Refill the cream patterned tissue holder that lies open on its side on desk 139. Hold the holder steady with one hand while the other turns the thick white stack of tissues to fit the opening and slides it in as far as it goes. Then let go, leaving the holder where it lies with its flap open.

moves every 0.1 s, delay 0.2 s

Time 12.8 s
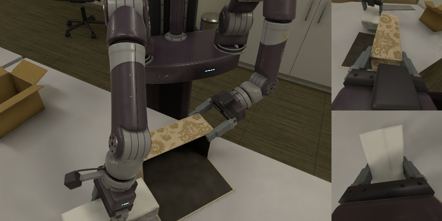C542 R476643314467593482450499586078e484550381 L526628373419538456452500588080e572541419

R551501523
R549502526500500499500
R546504527
R542506526
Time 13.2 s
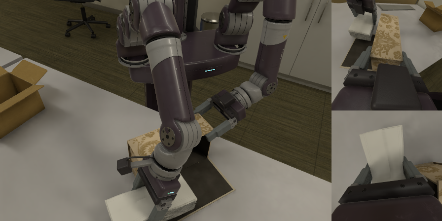C542 R495644323467592482452500588078e497548385 L526628373419538456452500588080e572541419

R537507525
R532507522
R527507519
R521505516
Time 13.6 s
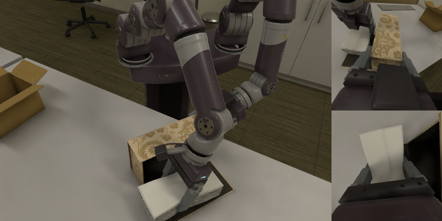C542 R512648334467592482452500588078e506547390 L526628373419538456452500588080e572541419

R511502509
R503500503
hold
hold
